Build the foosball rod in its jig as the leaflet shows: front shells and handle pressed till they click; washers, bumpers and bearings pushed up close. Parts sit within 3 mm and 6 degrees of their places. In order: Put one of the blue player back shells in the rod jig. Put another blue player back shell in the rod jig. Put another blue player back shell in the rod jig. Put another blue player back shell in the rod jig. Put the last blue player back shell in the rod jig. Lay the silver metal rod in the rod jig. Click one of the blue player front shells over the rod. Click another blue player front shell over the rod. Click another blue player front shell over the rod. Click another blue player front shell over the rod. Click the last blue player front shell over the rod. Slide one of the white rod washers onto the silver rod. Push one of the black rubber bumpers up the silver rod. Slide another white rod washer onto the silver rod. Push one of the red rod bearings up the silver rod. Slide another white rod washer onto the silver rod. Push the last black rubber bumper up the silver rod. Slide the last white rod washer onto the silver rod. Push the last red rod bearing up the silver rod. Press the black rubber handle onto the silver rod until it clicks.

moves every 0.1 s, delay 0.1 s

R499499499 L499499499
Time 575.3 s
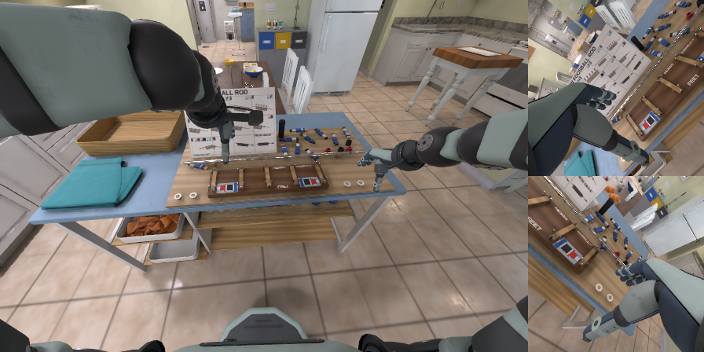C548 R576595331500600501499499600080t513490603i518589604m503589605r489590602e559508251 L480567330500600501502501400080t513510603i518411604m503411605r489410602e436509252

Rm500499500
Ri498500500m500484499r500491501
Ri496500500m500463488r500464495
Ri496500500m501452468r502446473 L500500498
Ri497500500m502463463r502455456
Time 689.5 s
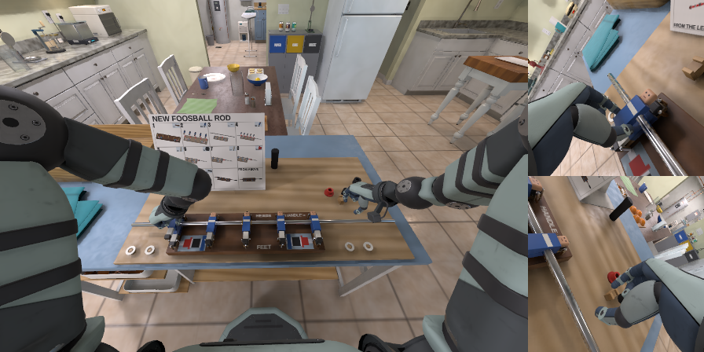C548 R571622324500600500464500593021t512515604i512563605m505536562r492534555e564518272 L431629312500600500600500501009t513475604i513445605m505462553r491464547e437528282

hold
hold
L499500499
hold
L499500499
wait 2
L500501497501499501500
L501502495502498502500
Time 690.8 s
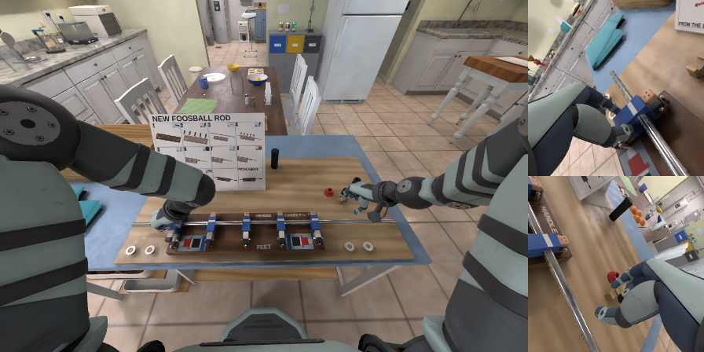C548 R571622324500600500464500593021t512515604i512563605m505536562r492534555e564518272 L431630310496600503600504504009t513475604i513445605m505462553r491464547e440530284

L500505499
L500506499
L500506499
L500506498
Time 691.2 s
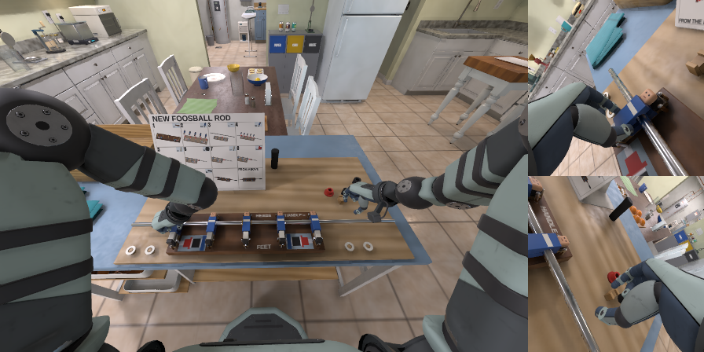C548 R571622324500600500464500593021t512515604i512563605m505536562r492534555e564518272 L431632310496600503600504504009t513475604i513445605m505462553r491464547e440531285

L499507499
L499506499
L499507499
L499507499
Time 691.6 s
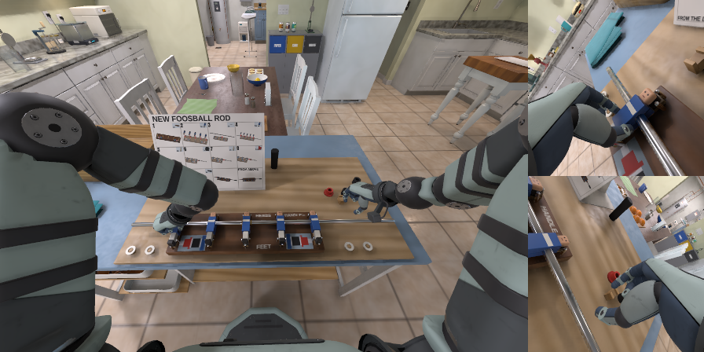C548 R571623324500600500464500593021t512515604i512563605m505536562r492534555e563518272 L431634311495600504600505504009t513475604i513445605m505462553r491464547e440532287

L499507499
L499506499
L499500499
L499495499
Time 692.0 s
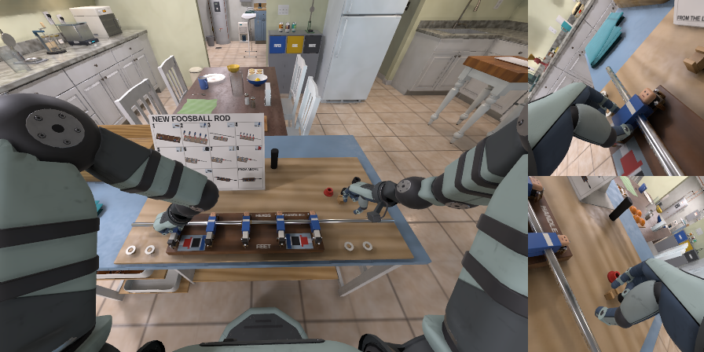C548 R571623325500600500464500593021t512515604i512563605m505536562r492534555e563518273 L431634311495600503600505504008t513475604i513445605m505462553r491464547e440532286

L498495499
hold
hold
L499498498
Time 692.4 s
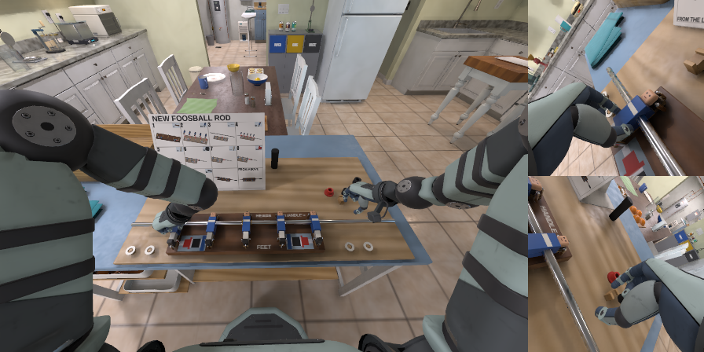C548 R571622324500600500464500593021t512515604i512563605m505536562r492534555e564518272 L431633310496600503600504504009t513475604i513445605m505462553r491464547e440531285

hold
Rt500498501i501504501m500500504
Rt500490501i502511501m499504519
Rt500481500i504519500m499523537
Rt501478499i504521498m500544539
